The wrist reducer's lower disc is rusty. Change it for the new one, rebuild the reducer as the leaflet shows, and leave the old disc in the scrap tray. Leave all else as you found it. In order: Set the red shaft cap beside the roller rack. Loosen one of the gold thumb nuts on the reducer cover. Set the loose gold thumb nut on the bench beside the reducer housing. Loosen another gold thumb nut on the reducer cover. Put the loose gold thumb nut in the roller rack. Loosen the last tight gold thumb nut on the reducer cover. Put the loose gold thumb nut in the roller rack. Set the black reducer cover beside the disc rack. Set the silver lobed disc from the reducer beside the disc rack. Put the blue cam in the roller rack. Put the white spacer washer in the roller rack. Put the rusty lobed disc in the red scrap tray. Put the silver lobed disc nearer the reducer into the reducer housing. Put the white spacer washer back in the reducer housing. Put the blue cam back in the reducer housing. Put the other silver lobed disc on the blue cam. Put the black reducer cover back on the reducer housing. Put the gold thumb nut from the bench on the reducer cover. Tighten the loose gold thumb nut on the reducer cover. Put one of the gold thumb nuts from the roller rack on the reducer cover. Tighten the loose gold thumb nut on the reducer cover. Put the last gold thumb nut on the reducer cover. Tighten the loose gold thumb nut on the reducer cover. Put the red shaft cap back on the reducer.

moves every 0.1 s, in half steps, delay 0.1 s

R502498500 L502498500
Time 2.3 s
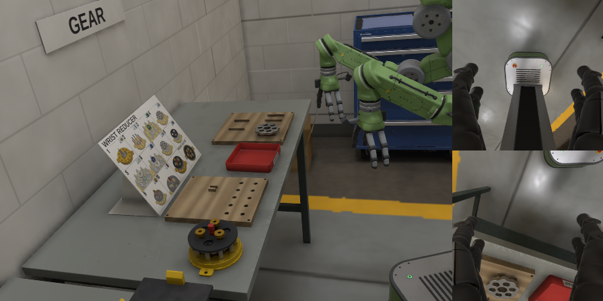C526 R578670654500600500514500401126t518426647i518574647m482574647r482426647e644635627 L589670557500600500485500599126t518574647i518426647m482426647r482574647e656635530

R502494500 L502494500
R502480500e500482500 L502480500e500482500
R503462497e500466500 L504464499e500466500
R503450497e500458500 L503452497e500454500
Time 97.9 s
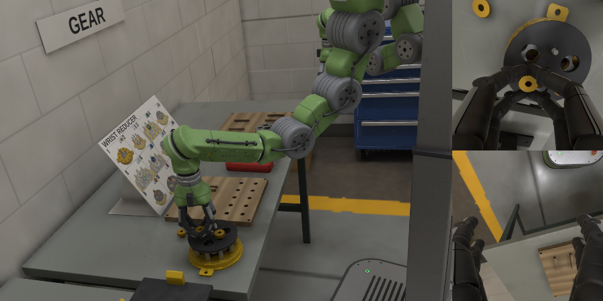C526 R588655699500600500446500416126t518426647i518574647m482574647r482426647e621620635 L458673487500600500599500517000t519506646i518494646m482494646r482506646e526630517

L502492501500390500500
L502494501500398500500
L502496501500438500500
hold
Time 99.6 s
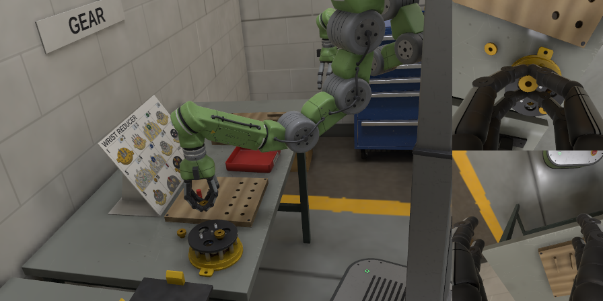C526 R588655699500600500446500416126t518426647i518574647m482574647r482426647e621620635 L461666510499600500598501479000t519506646i518494646m482494646r482506646e532629528

L513498577501608498500
L513498579500608500500
L515498579500608500500
L515500579501608498500
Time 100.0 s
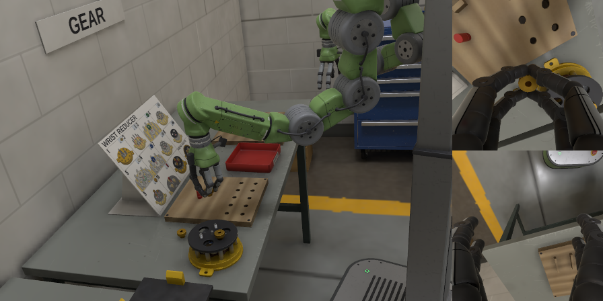C526 R588655699500600500446500416126t518426647i518574647m482574647r482426647e621620635 L464666527499600499550500413000t519506646i518494646m482494646r482506646e537627535

L513502577501608498500
L513506577502606501500
L514528568502594501500
L512552553500576500500
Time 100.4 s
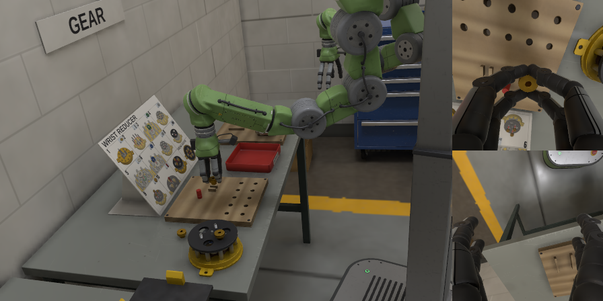C526 R588655699500600500446500416126t518426647i518574647m482574647r482426647e621620635 L466669544500600500473500404000t519506646i518494646m482494646r482506646e541627540

L506576529500542500500
L502588509502514501500
L500568500
L502538499
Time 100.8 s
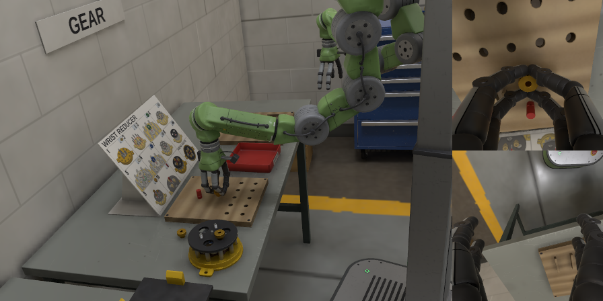C526 R588655699500600500446500416126t518426647i518574647m482574647r482426647e621620635 L467684548501600500454500411000t519506646i518494646m482494646r482506646e543633541

L503514497
hold
hold
hold
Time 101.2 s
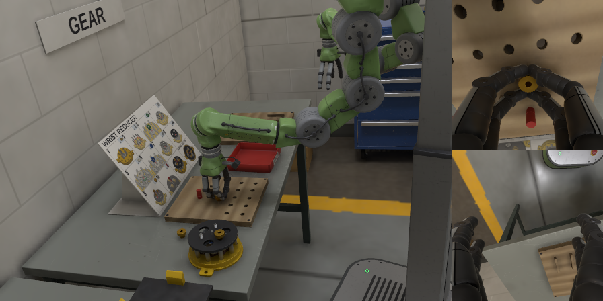C526 R589655699500600500446500416126t518426647i518574647m482574647r482426647e621620635 L467687548499600501455500411000t519506646i518494646m482494646r482505645e543635541

L501500498500500500500
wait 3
L502498499500500500500
hold
hold
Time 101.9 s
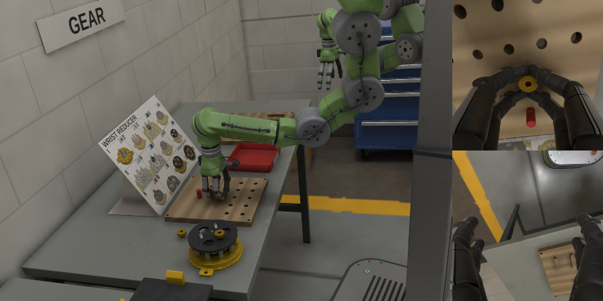C526 R588655699500600500446500416126t518426647i518574647m482574647r482426647e621620635 L467687548499600500454500411000t519506646i518494646m482494646r482505645e543635541

Lm500514493r500486493
Lr500487493
L501502498t499493496i500512494m500510494r500490494
L502506499500498500500t499502499i500501498m500500498r500500498
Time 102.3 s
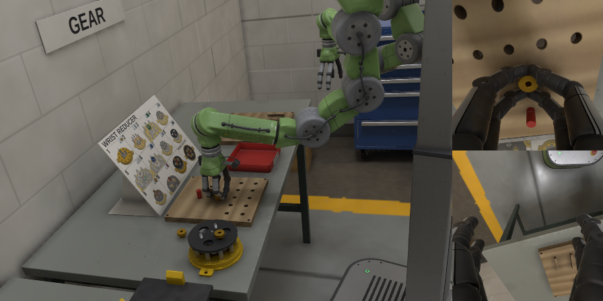C526 R589655699500600500446500416126t518426647i518574647m482574647r482426647e621620635 L467687548499600500454500411000t519506646i518494646m482494646r482506645e543635541

L502506499500496500500t499510501i500491501m500489501r500511501
Lt499512502i500488502m500486502r500514502
Lt499512502i500487502m500487502r500514503
Lm500493501
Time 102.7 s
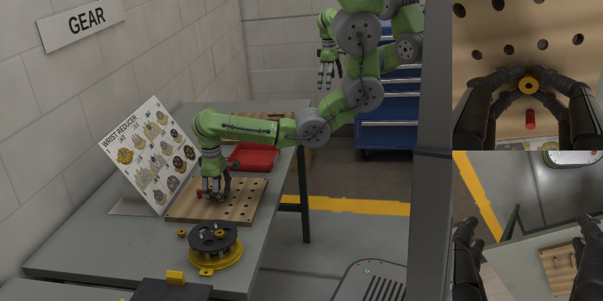C526 R588655699500600500446500416126t518426647i518574647m482574647r482426647e621620635 L467688548499600500456500410017t518517647i518484647m482483647r482518646e543635541

Lt500502500i500497500m500498500r500502500
Lm500501500r500499500
Lt500495498i500506498m500506498r500494498
L502498499t500491497i500513496m500512496r500488496
Lt500488495i500517493m500517493r500483493
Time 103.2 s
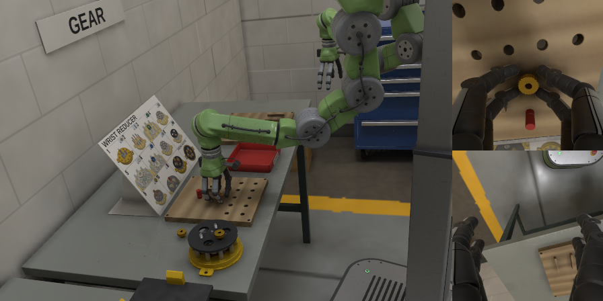C526 R588655699500600500446500416126t518426647i518574647m482574647r482426647e621620635 L467688548499600500456500410018t518517646i518483646m482483646r482517646e544635541

Lt500502501i500497501m500497501r500503501
Li500491503m500491503r500508503
L502494499t500509504i500488505m500488505r500511505
Lt500504501i500494502m500494502r500505502
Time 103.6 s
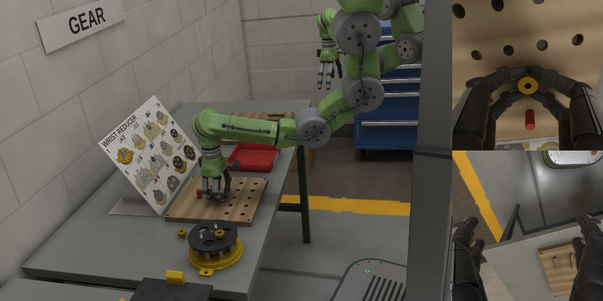C526 R588655699500600500446500416126t518426647i518574647m482574647r482426647e621620635 L467687548499600500456500410012t518515645i518487645m482487645r482514645e544635541

L502496501t500501500i500498500m500499500r500501500
Li500501500
Lt500499500i500501500m500501500
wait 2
L501500498
